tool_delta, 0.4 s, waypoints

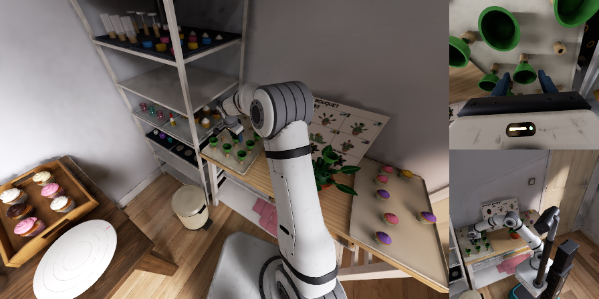R 65 560 611, 25 94 22, -65 0 76, 61. Base. Camera 641, 0 74 68, 100 0 0

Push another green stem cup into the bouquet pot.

R500501502500500500478
